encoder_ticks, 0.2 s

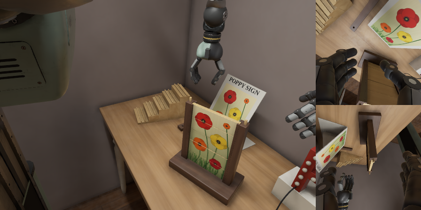R joints 104 13 -142 54 -33 75 -63, 627 -112 1130, -38 48 -79, -78 -62 0, 126, tips 0 -75 145, 23 74 147, 0 74 147, -23 74 147. L joints 107 35 -125 94 -64 12 -73, 559 240 1064, -1 0 -100, 76 -64 -1, 45, tips 0 32 145, 23 -30 147, 0 -31 147, -23 -31 147. Torso joints 906. Base. Camera 173 -411 1399, 24 82 -53, 96 -28 0
3232,2196,428,2658,1671,2906,1336,126,0,-75,145,23,74,147,0,74,147,-23,74,147,3265,2448,624,3122,1319,2190,1223,45,0,32,145,23,-30,147,0,-31,147,-23,-31,147,906,0,0,2048

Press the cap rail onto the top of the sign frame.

3233,2196,428,2659,1670,2907,1336,126,0,-75,145,23,74,147,0,74,147,-23,74,147,3247,2475,622,3102,1320,2180,1071,45,0,32,145,23,-30,146,0,-31,147,-23,-31,147,905,0,0,2048
